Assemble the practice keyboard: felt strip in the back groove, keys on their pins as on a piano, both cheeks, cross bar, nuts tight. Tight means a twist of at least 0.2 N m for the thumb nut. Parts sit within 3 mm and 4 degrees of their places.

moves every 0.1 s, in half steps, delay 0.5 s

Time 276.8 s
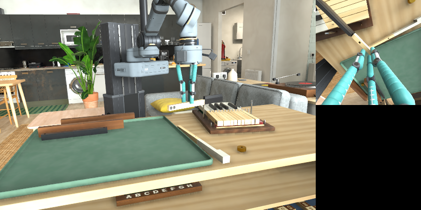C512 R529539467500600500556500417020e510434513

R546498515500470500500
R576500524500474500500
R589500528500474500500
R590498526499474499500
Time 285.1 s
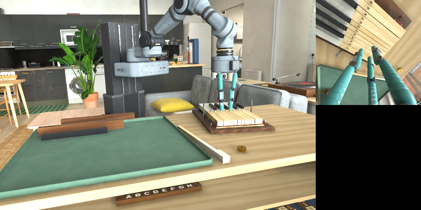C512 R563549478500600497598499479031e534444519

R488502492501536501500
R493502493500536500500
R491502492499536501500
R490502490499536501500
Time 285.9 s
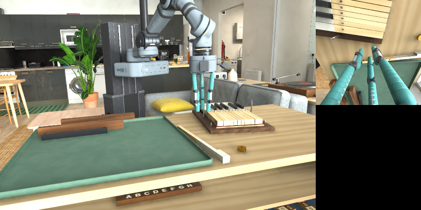C512 R542548471500600500576500435031e518440512

R491502492500536500500
R491502492500536500500
R493502490500536500500
R493502490500536500500
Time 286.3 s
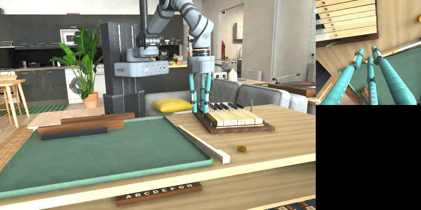C512 R540549468500600500555500417031e518441511

R493502490499536501500
R491502492499536501500
R491502492500536500500
R491502492500538500500
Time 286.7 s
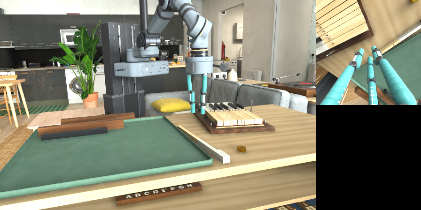C512 R538549466500600500530500405031e517442510

R493502490500538500500
R493502490500536500500
R490504490500536500500
R491504492500536500500
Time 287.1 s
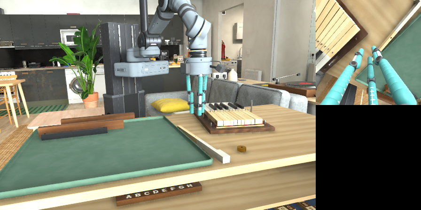C512 R537549465500600500506500400031e517442509

R491502492500536500500
R493502490499536501500
R491502492499536501500
R491502492500536500500
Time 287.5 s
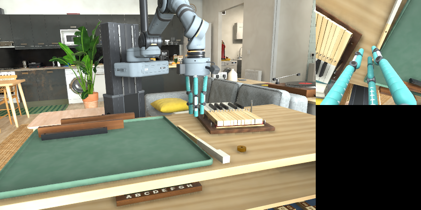C512 R534550463500600501474501404031e516444508

R491504492500536500500
R491506489500536500500
R492508488500536500500
R494512483500536500500
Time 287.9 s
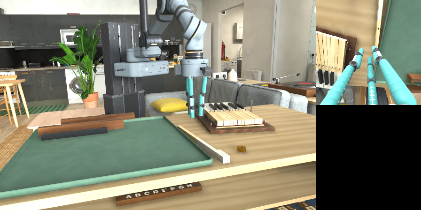C512 R533551461500600500448500415031e515445507

R492516482500536500500
R492516482499538501500
R491516481499538501500
R492516482499534499500
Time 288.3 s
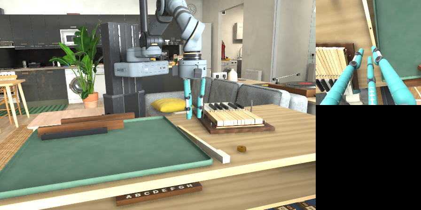C512 R531552458500600500426500432031e514447506

R492516485499526499500
R495516490500516500500
R498514496
R500510500
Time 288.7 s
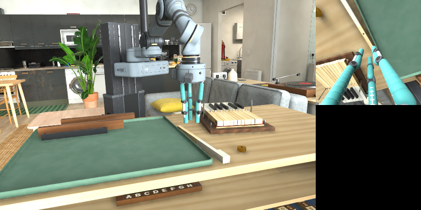C512 R529555455500600500412500453031e514451504

hold
hold
R500500500
hold
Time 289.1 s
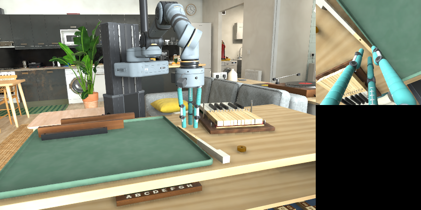C512 R528559452500600501405500469031e513456501

hold
R500506500
R500510500
R500514500
R500514500
R501512501
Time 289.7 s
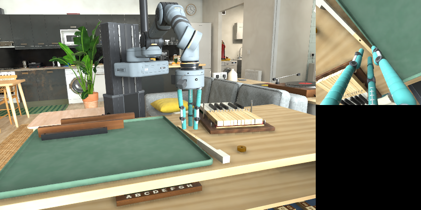C512 R528559452500600500405500468031e513456501

R501510501497500500500
R500508500
R501508499
R500506497
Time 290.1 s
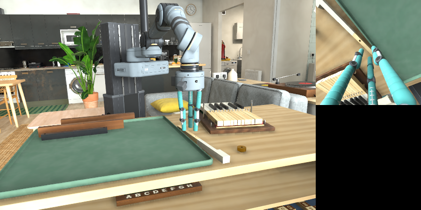C512 R528562452500600501405500468031e513458501

hold
hold
hold
R500502497
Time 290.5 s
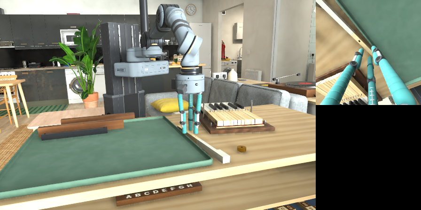C512 R528564453500600499405500468031e514458501

R503500497
R504498498
R507498501
R509498503
R510500504
R510500504
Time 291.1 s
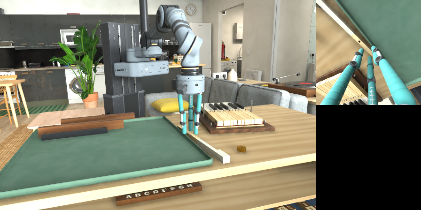C512 R528564452499600499405499469031e514459501

R509502503
R504504501
R503506500
R503504500
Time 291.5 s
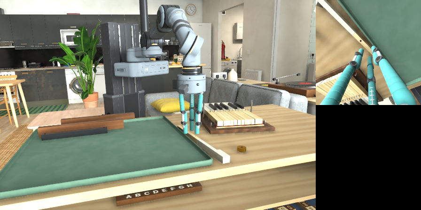C512 R529563453500600499405500468031e515459501

R504502501
R509502503
R510500504
R510500504
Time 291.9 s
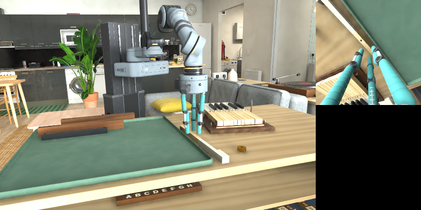C512 R531564453500600499405500468031e515460501

R509500503
R507500501
R507500501
R507500504
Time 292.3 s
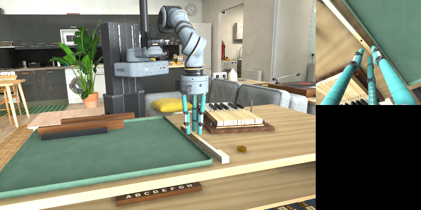C512 R532565453500600499405500468031e516460501

R506502503
R504502501
hold
hold
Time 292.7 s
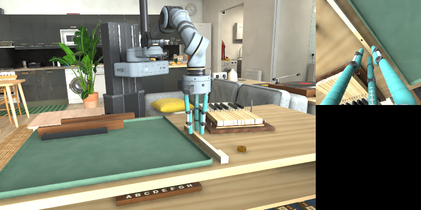C512 R534564454500600499405499468031e517460502

hold
R500500497501502499500
R498500496501506499500
R498502496500510500500
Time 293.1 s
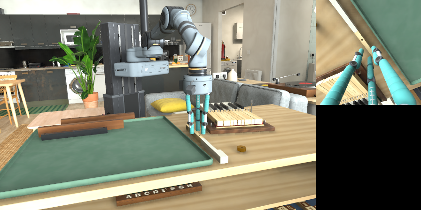C512 R535565454500600499405499468031e518460502

R498502496500512500500
R500502497500512500500
R498504496500510500500
R498502496500508500500
R497500497500506500500
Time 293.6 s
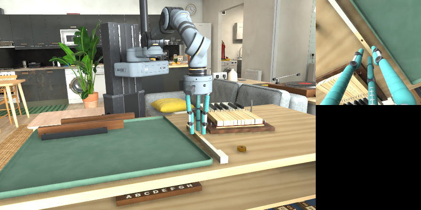C512 R535565454500600500404500471031e518461502

R499500499
hold
hold
R500500500500500500482
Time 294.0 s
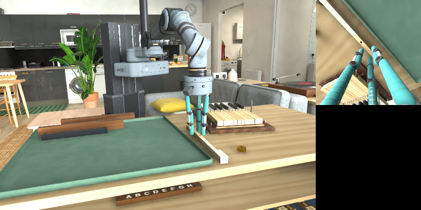C512 R535565453500600500402500479031e518463501

hold
hold
hold
hold
hold
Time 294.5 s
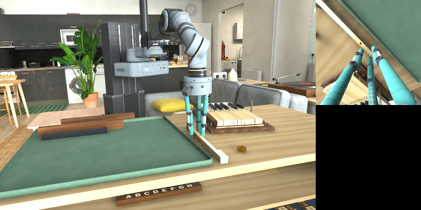C512 R534565453500600500402500481031e517463501

hold
R500500500500500500490
hold
hold
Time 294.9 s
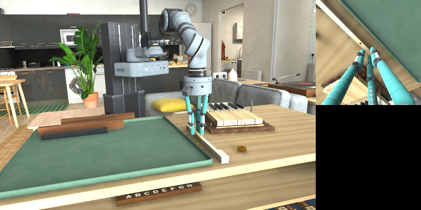C512 R534565453500600500402500481021e517463501

hold
hold
R500490500
R500478500
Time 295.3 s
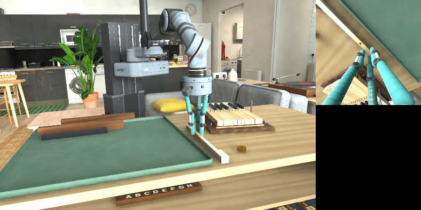C512 R534565453500600500402500481020e517463501

R500466500
R500460503501498501500
R500460506501488501500
R502464507500476500500
R505468513500468500500
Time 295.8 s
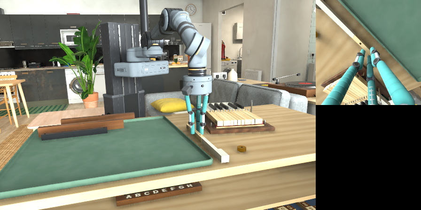C512 R534563453500600500402500481020e517461502

R508470515500464500500
R508472518501464501500
R506472520501464501500
R505472518500464500500
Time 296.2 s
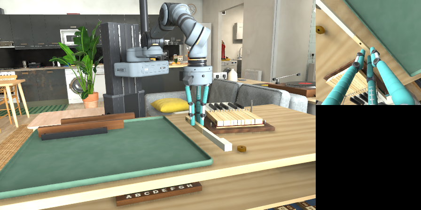C512 R535556453500600500403500475020e517457503

R506472517500464500500
R509478517501464501500
R513484515501464501500
R516490515500464500500
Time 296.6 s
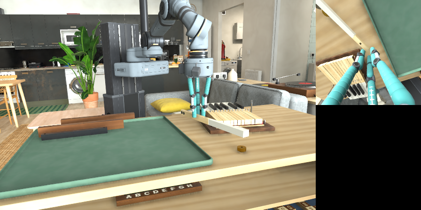C512 R536549457500600500414500450020e517450506

R517494514500464500500
R519496515501464499500
R520496513501464499500
R519496512500464500500
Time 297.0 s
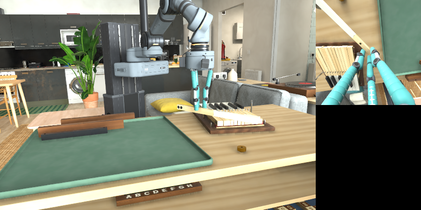C512 R538544461499600500433500425020e518444510

R519496512500464500500
R520494513500464500500
R519494515500464500500
R518496516500464500500
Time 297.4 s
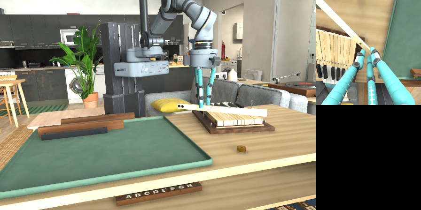C512 R543543464500600500457500410020e520442511

R518498516501464499500
R519496515501464499500
R519496512500464500500
R519496512500464500500
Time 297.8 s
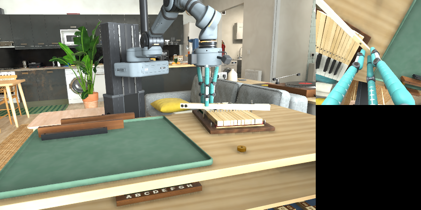C512 R546542466499600500480500402020e522442513

R519498515500464500500e502496504
R517498514499464499500
R516496512501464499500
R519496512501464499500
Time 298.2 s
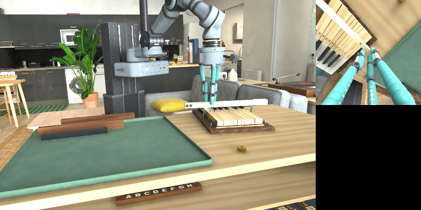C512 R550541470500600500508500400020e524440515

R520498513500464500500
R517498514500464500500
R517496514500464500500
R517496514500464500500
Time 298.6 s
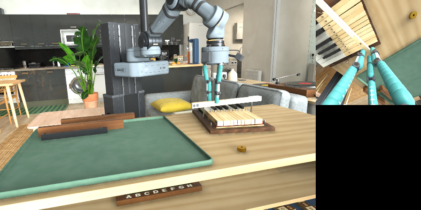C512 R555540473500600500539500408020e525439516

R517498514500464500500
R517498514501464499500
R517498514501464499500
R523498516500464500500
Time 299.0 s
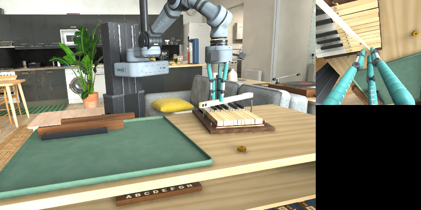C512 R559540475500600500560500420020e527439517

R530500517500464500500
R536502517500464500500
R536502514500464500500
R537502516500462500500
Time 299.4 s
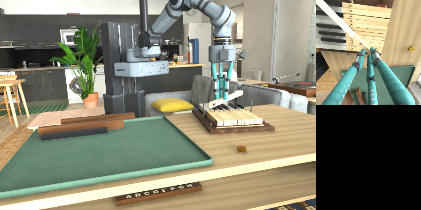C512 R563539478500600500582500443020e529439519

R537502516500462500500
R539502514500464500500
R539502514500466500500
R542504514501472499500
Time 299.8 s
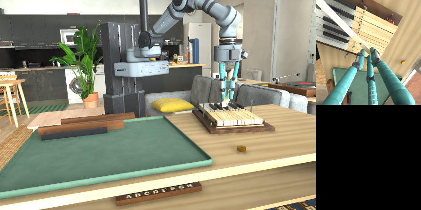C512 R570540482500600500595500468020e534441521

R544506511501480499500
R544510505500490500500
R545514504
R545516504
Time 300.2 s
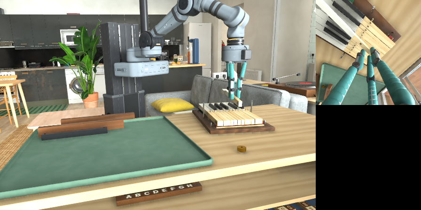C512 R578540485499600500600501493020e538444523

R543516504
R535518503
R526518502
R514518499
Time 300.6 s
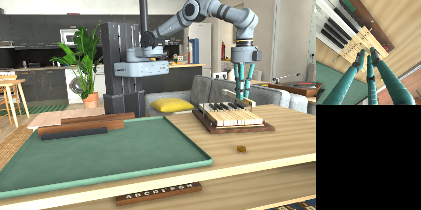C512 R588542487499600500600501505020e546453524

R508516500
R504512498
R504506501
R501502501
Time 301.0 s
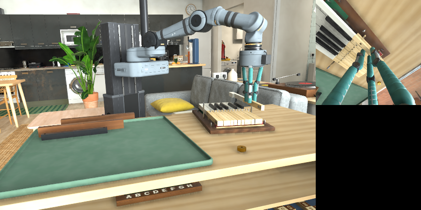C512 R596546487499600500600501505020e552464525

hold
hold
hold
hold
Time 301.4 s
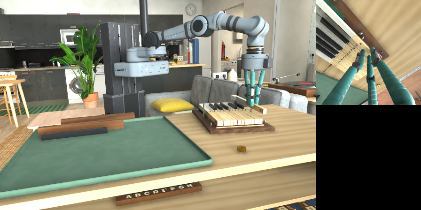C512 R597549487500600500600500505020e553467525

R499500501
R500500503
R500502503
R500504503
R499506501
R499506501
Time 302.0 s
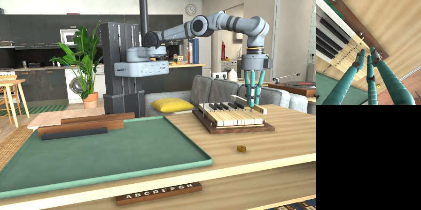C512 R597549488500600500600500505020e553467525

R500506500
R500506500
R500506500
R500504500
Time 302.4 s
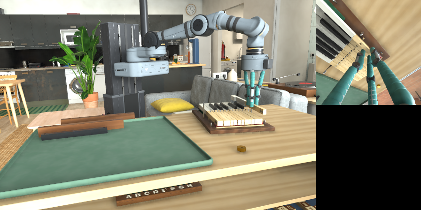C512 R597549488500600500600500505020e553466525

R500504500
R500504500
hold
hold
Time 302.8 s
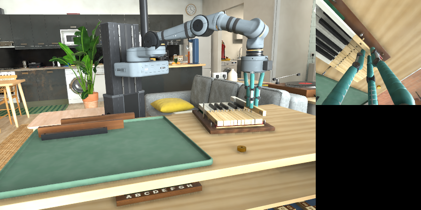C512 R597551488500600500600500505020e553467525

R500500500
hold
hold
hold
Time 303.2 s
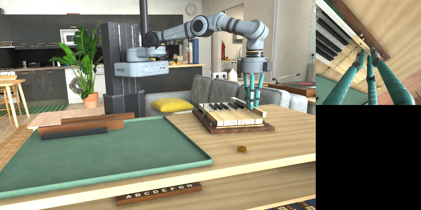C512 R597552488500600500600500505020e553467525

R500500500
R499502501497500500500
R499504501494498500500
R499506501494498500500
R499506501497500500500
R500506500497500500500
R500504500
R499504501
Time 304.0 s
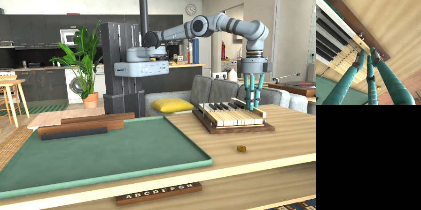C512 R597553488500600499600501505020e553465526

R497504500
R499504499
R499504499
R499504499
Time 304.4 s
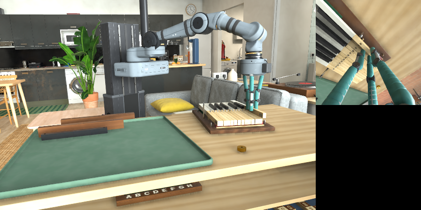C512 R597554488500600496600501506020e553464527

R499504499
hold
hold
hold
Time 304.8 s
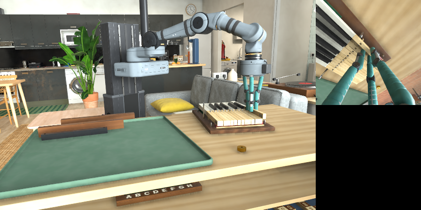C512 R597555488500600496600500506020e553464526

hold
R497500500500500500515
R497500500500500500511
hold
